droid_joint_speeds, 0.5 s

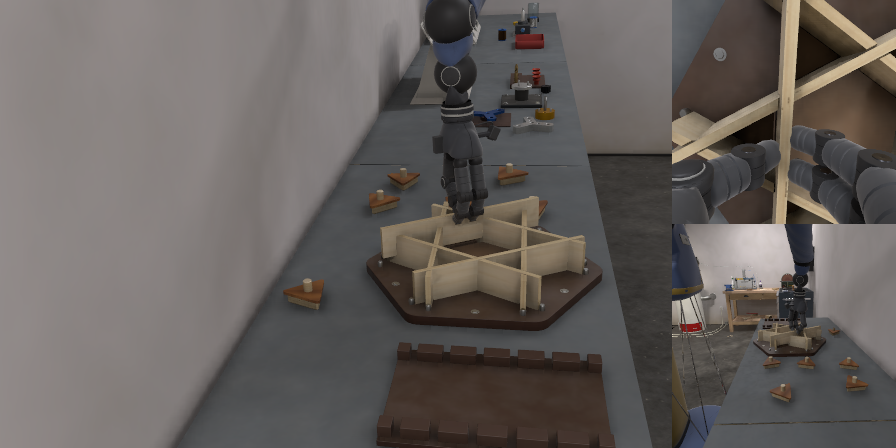R joints 92 39 -115 111 -64 -4 52, 670 -171 91, -3 8 -100, -31 95 8, 3, tips 0 -13 176, 15 12 178, -15 12 177. Torso joints 839. Camera 831 1173 669, 6 -91 -40, -100 -3 -7

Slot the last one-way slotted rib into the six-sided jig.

[-0.02, -0.02, -0.05, -0.03, 0.06, -0.02, -0.01, 1.00, 0.000, 0.000, 0.000, 0.000, 0.000, 0.000, 0.000, 0.000, 0.000, -0.002]
